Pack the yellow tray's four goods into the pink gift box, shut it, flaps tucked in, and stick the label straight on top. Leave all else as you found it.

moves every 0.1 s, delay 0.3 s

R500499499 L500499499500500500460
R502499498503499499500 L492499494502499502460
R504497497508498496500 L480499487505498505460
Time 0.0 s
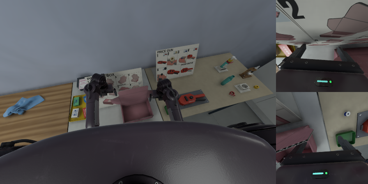C561 R539670326500600500600500508110e555621237 L441668334500600500600500509110e449620246

R506495496512497494500 L467500479507497507500
R507494496514495493500 L457502473508496508500
R508493497516494493500 L452503472508497507469
R509492498516493493500 L452503475508498506500
R509492500515492493500 L452506479507499505500
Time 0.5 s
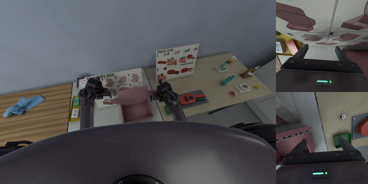C561 R542668325508598516599490513110e570619232 L427668326490599509599509513080e441621233

R508491503515490494500 L451510482506500504500
R508491503514489495500 L450513484505501501500
R509491503513488495500 L451513485503502499500e499500500
R510491505512486497500e536456531 L451509484500503497500e503503515
R511490507510485498500e524465512 L450504482498502495500
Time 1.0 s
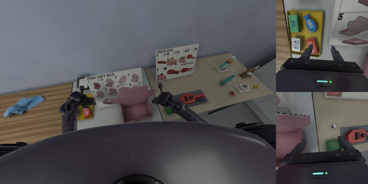C561 R546663326514588546593473523110e608601246 L399673315482596521598514516064e433619219

R509490508509484500500e519470502 L454501479495500493500
R508491511507483503500e518469499 L457497478493499492500
R506492512505482505500 L468503484494499493500
R504495513503483506500 L481514492496499495500
R503496511502486506500 L490514496
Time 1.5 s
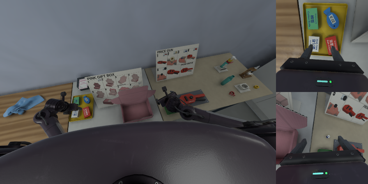C561 R551658332499577564583465543110e623580254 L373675305494598516599504513064e434621238

R502496507501490506500 L496505498
R502497503500494504500
hold
hold
L500500499
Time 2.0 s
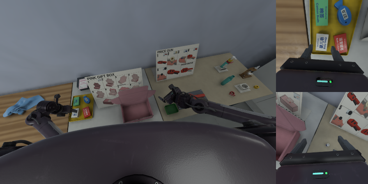C561 R553656337476573564574472560110e628569255 L368680302498599513599500514064e429620240

hold
hold
hold
R500499498 L500499498
hold
hold
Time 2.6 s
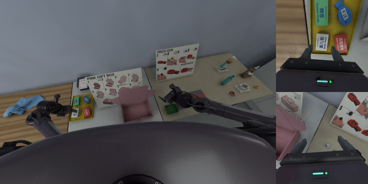C561 R553656337476573564574472561110e628569255 L368680302498599513599500514064e429620239

L500501499
L500509501
L500519502
L501523502500501500500
L501523502
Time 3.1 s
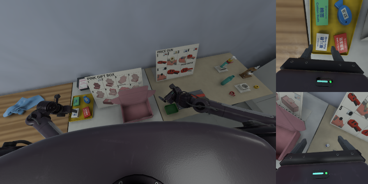C561 R553656337476573564574472561110e627569254 L368682303498599513599500514064e428619238

L500521502
L500518501
L500510501501500500500
hold
hold
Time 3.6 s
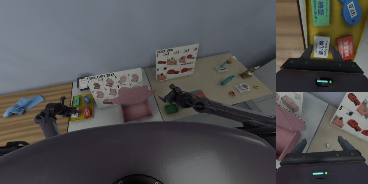C561 R553656337476573564574472561110e628569255 L368694304498599512599500513064e422618234

L500499499500500500478
hold
hold
hold
hold
hold
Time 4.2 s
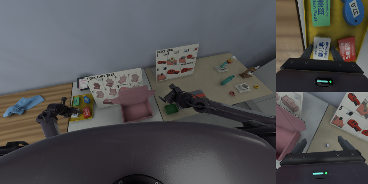C561 R553656337476573564574472561110e628569255 L368695304498599513599500513053e422618234

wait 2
L501499499500500500490
L501497499
L501485500
L504472500
L517470497
L533476494499499500500
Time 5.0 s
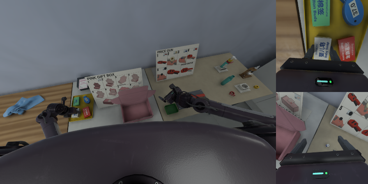C561 R553656337476573564574472561110e628569254 L368692304498599513599500513049e423618234

L544482492498499501500
L550487492
L552490493499500500500
L551492494499500500500
L551494493498500500500
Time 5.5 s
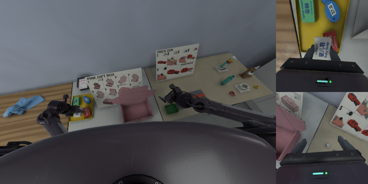C561 R553656337476573564574472561110e627569254 L386680302497599512599502514049e440621232

L552495493
L553495493499499499500
L552495494499499500500
L550494494
L550493495499500499500
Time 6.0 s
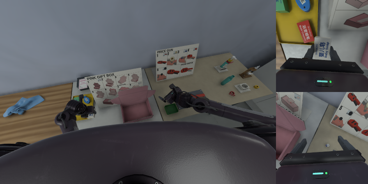C561 R553656337476573564574472561110e627569255 L416677299496600509599502515049e451619217

L550492497499499499500
L550491499
L550492500500499499500
L549491503500498498500
L549488506500497497500e505506517
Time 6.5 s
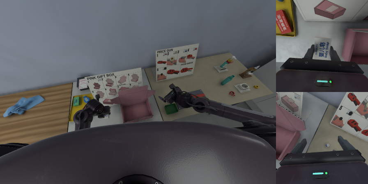C561 R553656337476573564574472561110e627569255 L444673298495600507599503517049e443616207

L550486508500497497500
L551490510501498498500
L551495512502498499500
L549500514502498499500
L548504516502498499500
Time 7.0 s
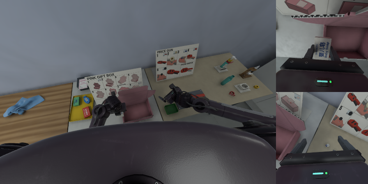C561 R553656337476573564574472561110e627569255 L472667302498600507598500521049e441619217

L547508517502498500500
L543510516503499501500
L534508512
L525505508502500500500
L513502503
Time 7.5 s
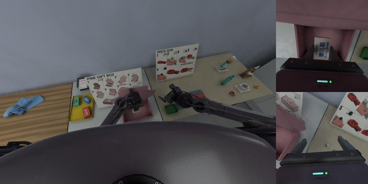C561 R552656337476573564574472561110e627569254 L499670311496599511597501525049e441621239

hold
L499499499
hold
L499499500
hold
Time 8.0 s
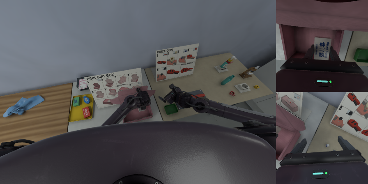C561 R552656337476573564574472561110e627569254 L506672313496599513597501525049e443621245

hold
hold
L499510499
L498523499500499499500
L498532499
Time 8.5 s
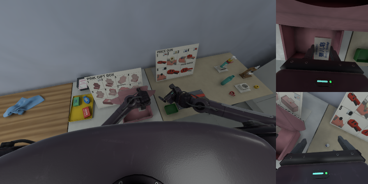C561 R552656337476573564574472561110e627569254 L506672313496599513597501525049e443621245

L500535498
L500531498
L499525498
L499519498e498498510
L500513498500500499514
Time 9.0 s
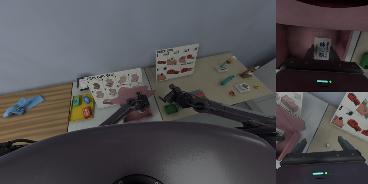C561 R552656337476573564574472561110e627569254 L506688313497599512597500526049e440620249

L499506499500501499510
hold
L500499499500500500500
L500499499
hold
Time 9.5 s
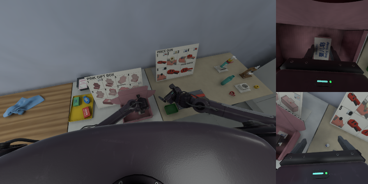C561 R552656337476573564574472561110e627569254 L506695313497599512597499525049e439619252

R499499499
hold
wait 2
L500484498
L501468497
L499456498
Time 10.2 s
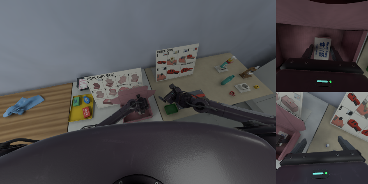C561 R552656337476573564574472561110e627569254 L506695313497599512597500525059e439619252

L493451498
L474462493501500501500
L455478487501499501494
L445487486
L443491487500500501500
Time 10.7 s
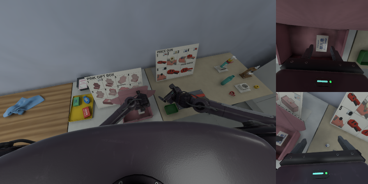C561 R552656337476573564574472561110e627569254 L504675312498599513597499525059e440621242

L444496489501500501504
L445499490
L446499492
L446499494500500501500
L445501497501500502500
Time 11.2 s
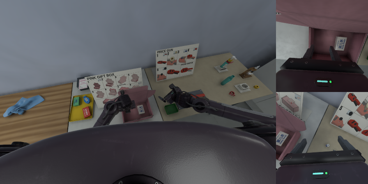C561 R552656337476573564574472561110e627569255 L475669306497599514597499526053e432619220

L445504501
L446506503500499501500
L447507504e518504509
L447508507500500501500e511506517
L446509510500500501500
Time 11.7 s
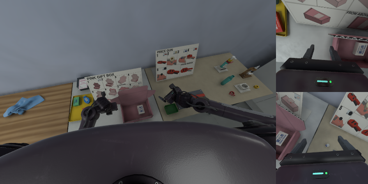C561 R553656337476573564574472561110e627569255 L445670304495599515597501526053e439617210

L446508512500499501500
L446506513
L446506514
L447505515
L447502515499499501500
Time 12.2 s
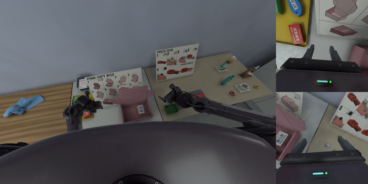C561 R553656337476573564574472561110e627569255 L415675309494599515596502527053e442620223

L448500515
L450498516500499500500
L451497517500498499500
L451498517500498499500
L454500517500498499500
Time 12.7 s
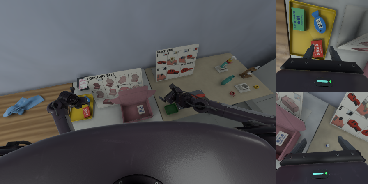C561 R553656337476573564574472561110e627569254 L386677318494599513596502528053e430620240

L466505514
L478509510
L490507504500500500500
hold
hold
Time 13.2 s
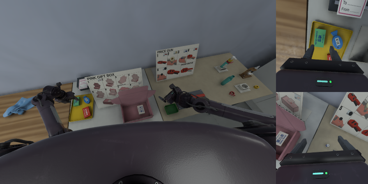C561 R553656337476573564574472561110e628569254 L364679327496599513595500530053e413612252

hold
hold
hold
hold
hold
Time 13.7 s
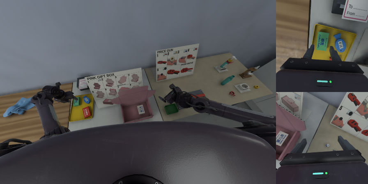C561 R553656337476573564574472561110e628569254 L362680328496599513595500530053e412612252

hold
L501499499
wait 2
L501509503500502500500
L501519507500504501500
L499522506500503501500
L499521504500502500500
L499520503
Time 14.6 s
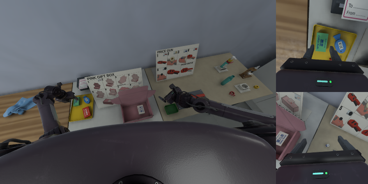C561 R553656337476573564574472561110e627569254 L362685330496599512596500527053e410611253

L500517503
L501509500
L500501499
hold
L500499499500500500484
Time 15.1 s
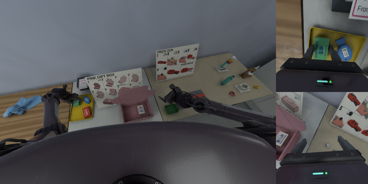C561 R553656337476573564574472561110e628569254 L362695332497599512597500526053e408608256

hold
hold
L501499499
hold
hold
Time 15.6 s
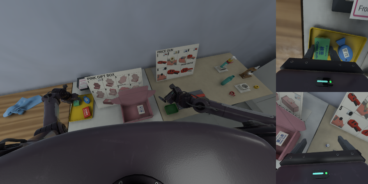C561 R553656337476573564574472561110e628569254 L362695332497599512597500526045e408608257

hold
L500499499500500500490
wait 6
L501484497
L505469495501500500500
L518467489501500501500
L532472482500500502500
